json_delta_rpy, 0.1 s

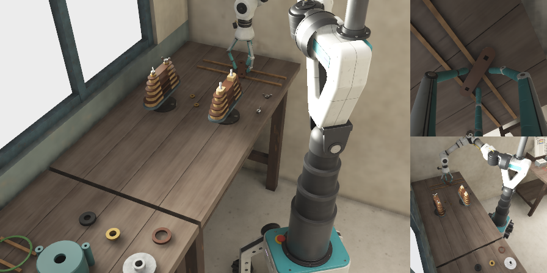R 94 -711 25, 0 0 -100, -98 21 0, 58, tips 0 -36 200, 31 18 199, -31 18 199. Base. Camera 546 1008 1051, -12 -77 -63, -98 17 -3

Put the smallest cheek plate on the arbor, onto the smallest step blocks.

{"arm": {"position": {"x": 0.2, "y": -0.2, "z": -1.9}, "grip": 0.34}}
